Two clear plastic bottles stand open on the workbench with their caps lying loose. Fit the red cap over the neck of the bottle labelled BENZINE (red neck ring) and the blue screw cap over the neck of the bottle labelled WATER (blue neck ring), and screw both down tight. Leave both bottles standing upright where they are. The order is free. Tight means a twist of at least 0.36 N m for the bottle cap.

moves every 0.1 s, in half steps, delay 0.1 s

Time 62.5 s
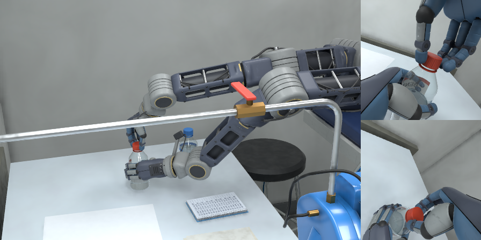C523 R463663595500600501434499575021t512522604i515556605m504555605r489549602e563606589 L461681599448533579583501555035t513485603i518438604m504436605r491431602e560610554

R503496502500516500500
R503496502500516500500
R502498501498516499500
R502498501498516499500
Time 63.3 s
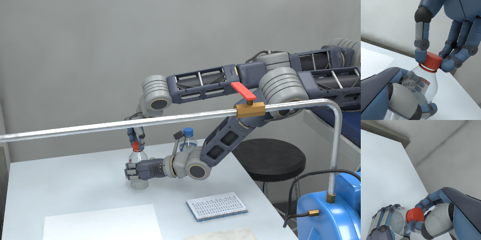C523 R463663595500600500445500584021t509522604i515556605m504556605r489549602e559609593 L461681599448533579584501555035t513484603i518438604m504436605r491431602e560610554

hold
R504498500500508500500
R504498500500514500500t515537482
R502496501500518500500
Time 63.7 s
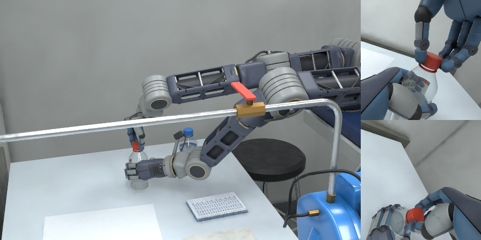C523 R463663595500600500447499585021t509522604i515556605m504556605r489549602e559609593 L461681599448533579584501555035t512484603i518438604m504436605r491431602e560610554

R503496502500516500500 Lt503465488
R505498503500510500500
hold
Rt517537481i501477490
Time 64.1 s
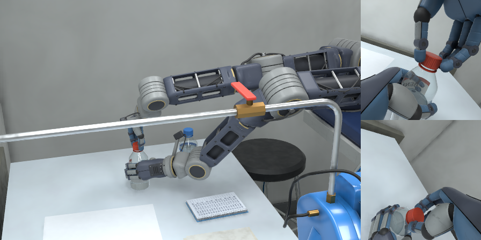C523 R463663595500600501454499589022t508522604i516556605m504556605r489549602e555611597 L461681599448533579584501555034t513484603i518438604m504436605r491431602e560610554

hold
hold
hold
hold
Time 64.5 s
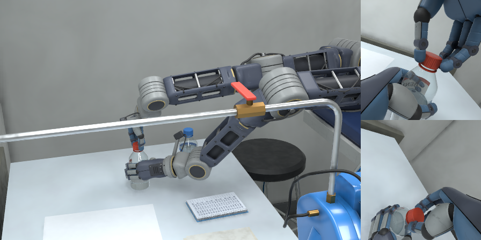C523 R463663595500600501454499589022t508522604i515556605m504556605r489549602e555611597 L461681599448533579584501555034t513484603i518438604m504437605r491431602e560610554

Rt518538481
hold
hold
R503496502500498500500t511521494i501488497m500492498
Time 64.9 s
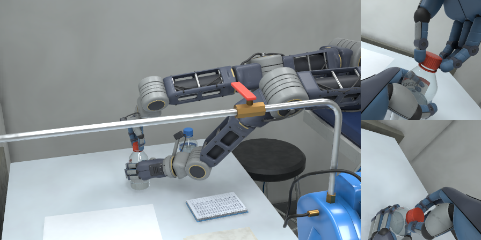C523 R463663595500600501454499589022t508522604i515556605m504556605r489549602e555611597 L461681599448533579584501555034t513484603i518438604m504437605r491431602e560610554

R503494502500492500500t499500500i500499500m500499500
R504494500500492500500t500498500i499502500m500502500r500502500 L503506502
R504494500500494500500t500496500i499504500m500504500r500505500 L503502502
Rt503490499i499510499m500510499r500516500
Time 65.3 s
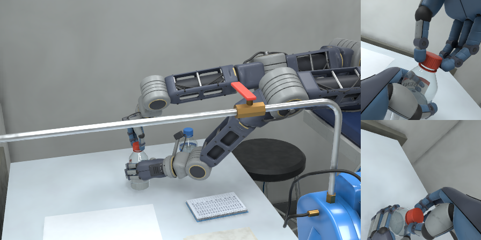C523 R463662595500600501449499586026t507519604i515558606m504558606r489550602e558609594 L461681599448533578583501555034t513484603i518438604m504436605r491431602e560610554

Rt504487499i501516499m500513499r500515500
Rt504491500i502510499m500509499
Rt503497501i502504500r500508500
L502498501500500500500
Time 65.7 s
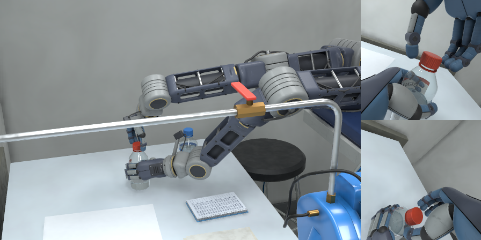C523 R463662595500600501448500586050t511508604i516571605m504569605r489565602e558609594 L461681599447533578583501556034t513484603i518438604m504436605r491431602e560610554

hold
Ri501499500
hold
Lt503470491i499515498m500508498r500506499
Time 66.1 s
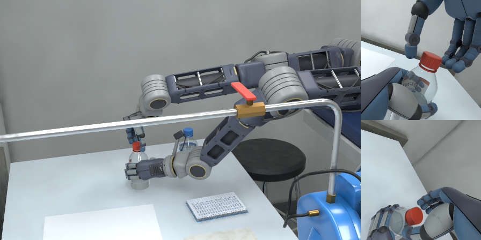C523 R463662595500600501448499586048t512509605i517570605m504570605r489569602e558609594 L461681599447533578583501556034t513484603i518438604m504436605r490431602e560610554

R503494502 Lt501487498i500506499m500504499r500503500
R502488501 Lt500501500i500499500m500499500r500499500
R502478501 Lt500503500i500498500m500497500r500497500
R503468502 Lt500504500i500496500m500495500r500495500
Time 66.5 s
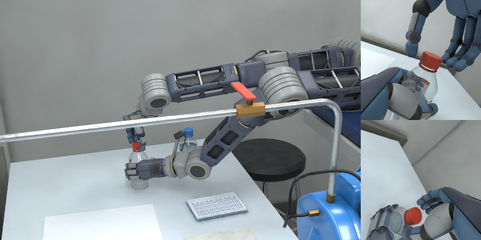C523 R463661595500600501448499586048t512509605i518569605m504570605r489569602e558608594 L461681599447533578583501556038t513487603i518436604m504435605r490430602e560610554

R508458502 Lt500513501i500486501m500486500r500487500
R511450504 Lt500523500i500473499m500476500r500485500
R517446507 Lt500521499i500478499m500480500
R523444508 Lt500512498i500491499r499494500
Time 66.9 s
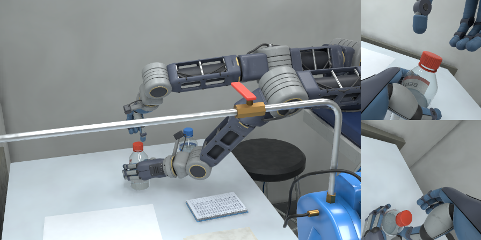C523 R465651596500600500448500586048t512509605i518569605m504570605r489569602e561601592 L461681599447533578583501556075t513504604i518416605m504417606r490416602e560610554

R526450508 L507496495i500499500r499495500
R523458508 L514496487
R518468508 L522490473
R513478505 L529482461
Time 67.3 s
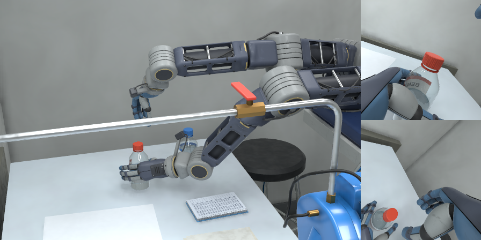C523 R469641597500600500448500586048t512509605i518569605m504570605r489569602e566593589 L463681597447533578583501556080t513511603i518411604m504410605r489410602e561608552

R508490502 L533476450t500500501
L539474444e529470449
L542472441e533470445
L540472445
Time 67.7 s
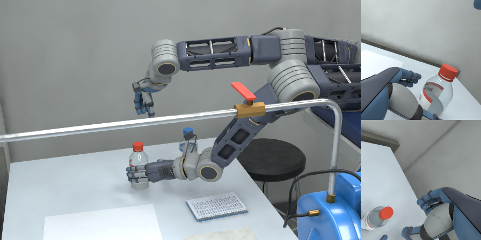C523 R471640597500600501448500586048t512509605i518569605m504570605r489569602e567593588 L471676585447534578583501556080t513511603i518411604m504410605r489410602e567601542

L531478458
R503498502 L521486471
L512492486
R502496501 L505496496
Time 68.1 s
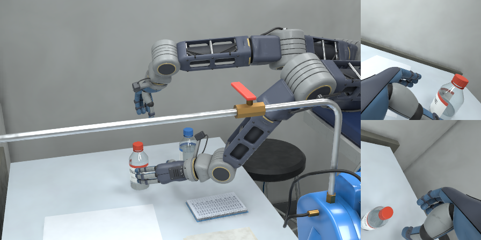C523 R471640598500600501448500586048t512509605i518569605m504570605r489569602e567592588 L476673577447534578583501556080t513511603i518411604m504410605r489410602e570597537

L502498501
hold
hold
L502498501
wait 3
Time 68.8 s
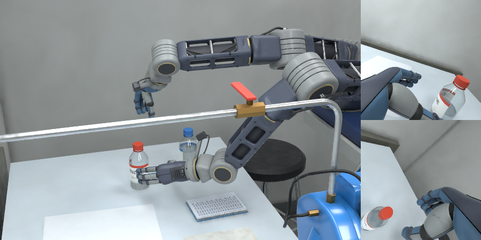C523 R471640598500600501448499586048t512509605i518569605m504570605r489569602e567592588 L477673577447533578583501556080t513511603i518411604m504410605r489410602e571596536

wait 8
L501498503
hold
hold
hold
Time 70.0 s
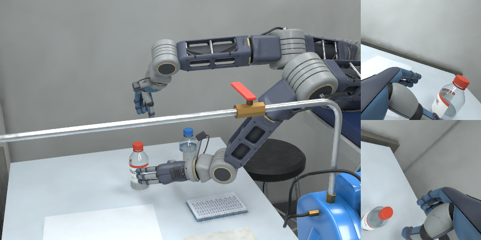C523 R471640598500600501448499586048t512509605i518569605m504570605r489569602e567592588 L476673577447533578583501556080t513511603i518411604m504410605r489410602e571596537

done
